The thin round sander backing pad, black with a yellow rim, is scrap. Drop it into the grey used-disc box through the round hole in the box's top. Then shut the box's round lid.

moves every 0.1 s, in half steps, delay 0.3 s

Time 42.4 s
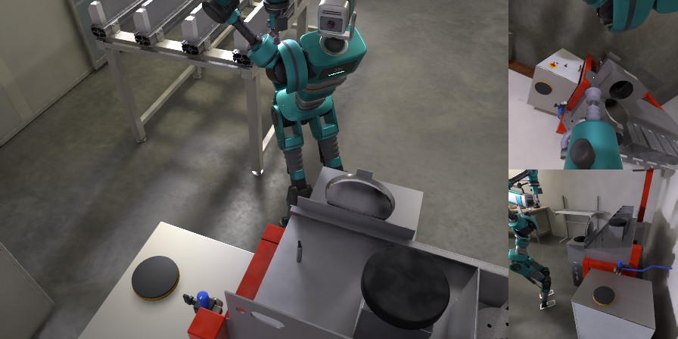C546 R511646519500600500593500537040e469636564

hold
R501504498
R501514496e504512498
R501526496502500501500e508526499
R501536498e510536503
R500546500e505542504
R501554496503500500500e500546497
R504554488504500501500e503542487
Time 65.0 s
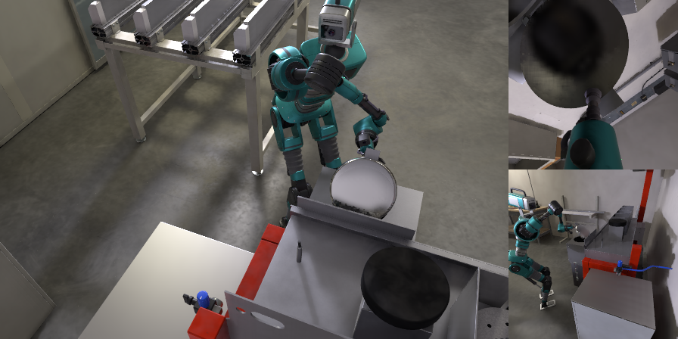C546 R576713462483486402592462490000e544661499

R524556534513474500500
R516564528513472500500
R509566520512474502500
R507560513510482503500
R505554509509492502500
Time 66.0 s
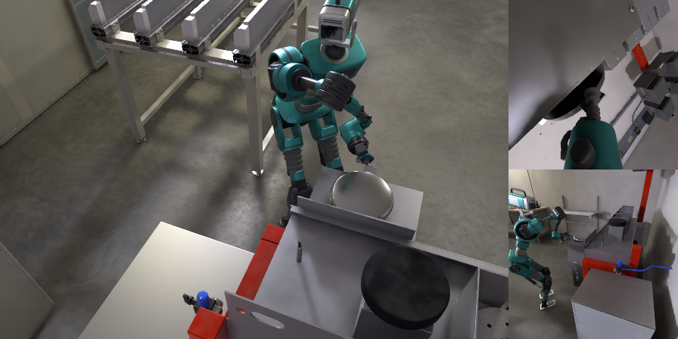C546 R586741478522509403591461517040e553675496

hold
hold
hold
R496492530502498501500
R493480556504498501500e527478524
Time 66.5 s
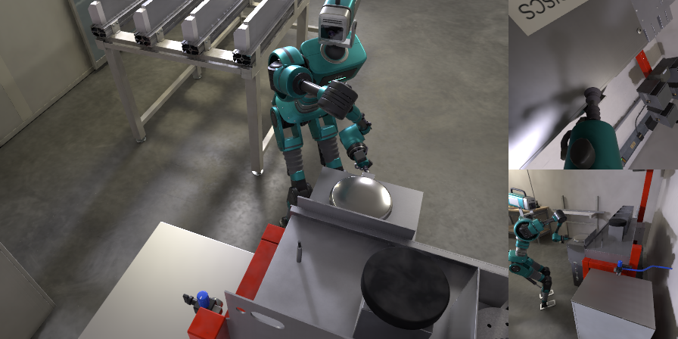C546 R586749478522513403591462515040e555681495

R488450554515496504500e500434526
R482420542527492508500
R475406534531492509500e396392502
R476404530531492509500e374406504
R483420525528492507500e376444498
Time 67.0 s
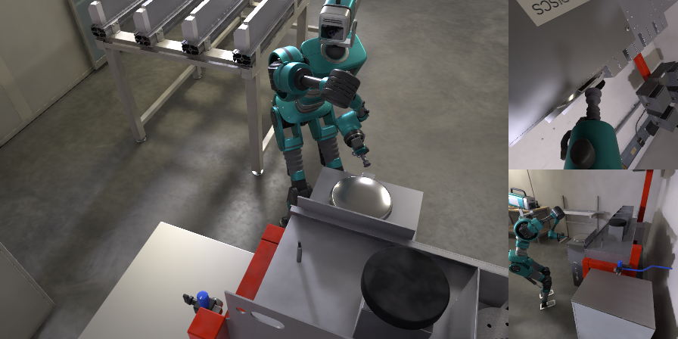C546 R584741488524522406592463515040e556674498

R488438518522492505500e394482492
R494464508e438496491
hold
R503500500500500500500
R500500500
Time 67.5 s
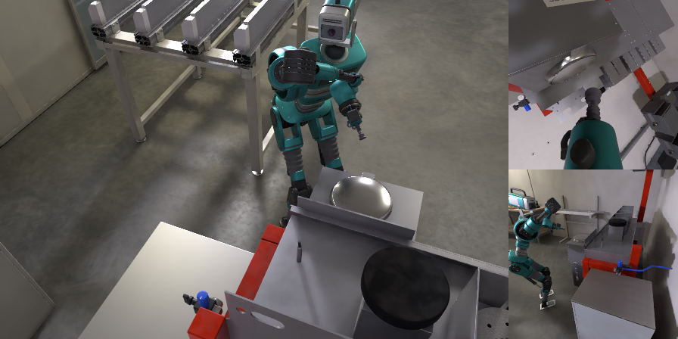C546 R579719495529546416593466513040e526654498

hold
hold
hold
hold
hold
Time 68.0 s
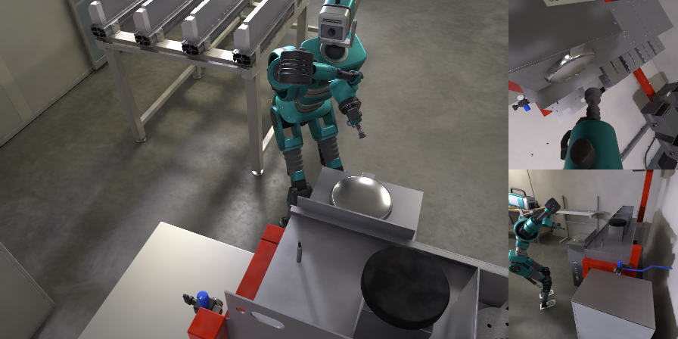C546 R579719495529546416593466513040e524654498

hold
hold
hold
hold
hold
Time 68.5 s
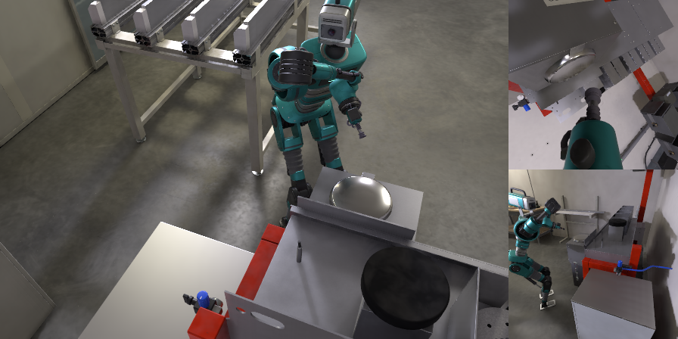C546 R579719495529546416593466513040e524654498

hold
hold
hold
hold
hold
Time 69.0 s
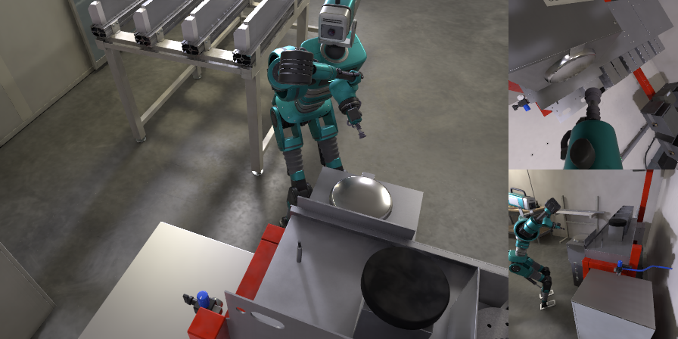C546 R579719495529546416593466513040e524654498

done
